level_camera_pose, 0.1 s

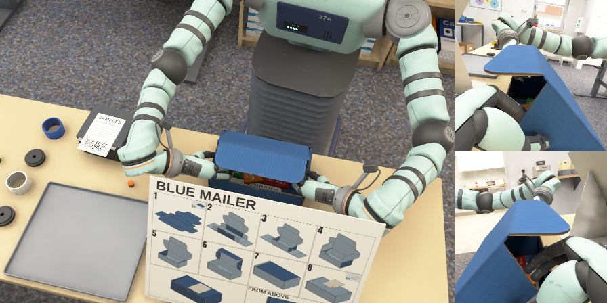R -1 847 521, 52 61 59, 78 -6 -62, 39, tips 12 13 104, 18 65 105, 4 65 105. L 190 849 488, -12 58 80, 99 4 12, 0, tips 15 -31 105, 18 -43 106, 4 -44 105. Base. Camera 1717, 1 84 54, 100 -2 0
R500712380552561559578494438039t500500500i500500500m500500500 L548712372488558580599504512000t500500500i500500500m500500500 B500500500

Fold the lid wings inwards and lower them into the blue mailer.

R497710376552562559578494438039t500500501 Lt501489496i499505498m500506496
